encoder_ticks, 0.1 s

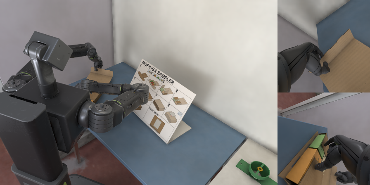R joints 77 17 -95 119 32 -59 12, 415 120 850, 59 3 -81, -4 100 1, 45, tips 10 1 104, 12 81 105, 5 37 63, -8 34 56, -18 33 50. L joints 93 20 -107 50 91 -57 28, 691 160 852, -21 2 -98, -97 9 21, 6, tips 15 -26 91, 15 -51 92, 5 -37 62, -8 -34 55, -18 -33 50. Torso joints 627. Base. Camera -468 -543 1709, 75 25 -62, 34 -94 4
2919,2239,967,3404,2408,1381,2181,45,10,1,104,12,81,105,5,37,63,-8,34,56,-18,33,50,3102,2277,834,2617,3082,1399,2363,6,15,-26,91,15,-51,92,5,-37,62,-8,-34,55,-18,-33,50,627,0,0,2048

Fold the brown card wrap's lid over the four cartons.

2912,2240,960,3393,2408,1388,2178,31,20,8,104,16,72,106,5,37,63,-9,34,56,-18,33,50,3100,2274,836,2609,3084,1398,2357,2,15,-27,91,15,-46,92,5,-37,62,-8,-34,55,-18,-33,50,626,0,0,2048
